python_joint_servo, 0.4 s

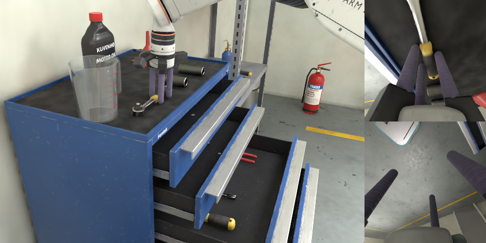R joints 135 16 81 101 99 106 -133, 429 70 1213, 0 0 -100, 0 100 0, 116. L joints 125 45 -40 44 35 -80 -40, 481 861 975, 0 5 -100, 4 100 5, 40. Torso joints 744. Camera -294 454 1329, 82 36 -45, 41 -91 2
right.servo_j([2.350, 0.284, 1.413, 1.760, 1.732, 1.846, -2.330])
right.gripper.move(0.116)
left.servo_j([2.179, 0.785, -0.701, 0.777, 0.605, -1.396, -0.691])
left.gripper.move(0.040)
torso.move(0.744)

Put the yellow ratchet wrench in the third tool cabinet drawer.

left.servo_j([2.187, 0.783, -0.705, 0.782, 0.604, -1.399, -0.687])
left.gripper.move(0.030)
